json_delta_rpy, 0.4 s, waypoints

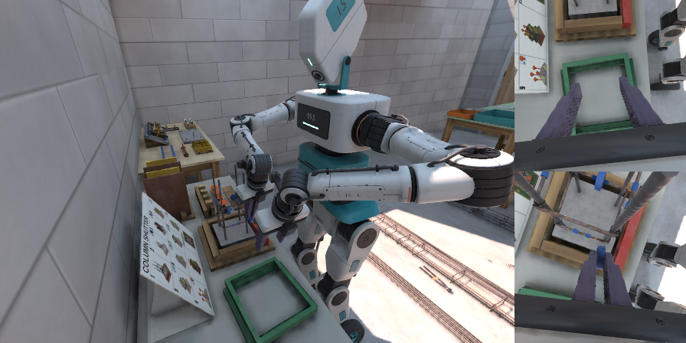R 406 16 900, 7 -34 -94, -97 -23 2, 11. L 423 242 960, 5 -42 -91, -99 -11 0, 60. Base. Camera 632 719 1439, -32 -84 -44, -93 37 -3

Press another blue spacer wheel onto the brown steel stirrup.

{"right": {"position": {"x": 45.2, "y": -30.1, "z": -10.1}, "rotation": {"roll": 0.4, "pitch": -1.0, "yaw": -11.5}, "grip": 0.00}, "left": {"position": {"x": 0.0, "y": -0.1, "z": 0.2}}}
